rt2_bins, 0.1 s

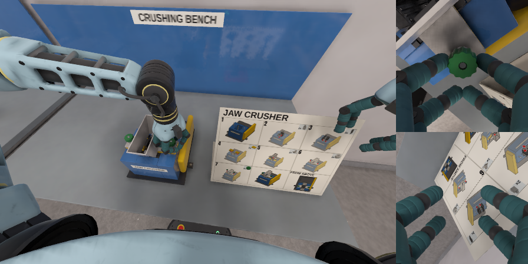R 332 -332 314, 0 -1 -100, 87 49 0, 36, tips 19 -26 131, 19 26 131, -19 26 131, -19 -26 131. L 347 103 182, 1 0 -100, 75 -66 0, 24, tips 19 21 131, 19 -20 131, -19 -6 127, -19 8 127. Camera 128 6 548, 60 5 -80, 9 -100 0

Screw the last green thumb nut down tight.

0 128 128 128 128 128 128 171 128 128 128 128 128 128 128 128 128 128 128 128 130 127 128 128 128 151 233 128 133 130 128 122 130 128 128 128 128 128 128
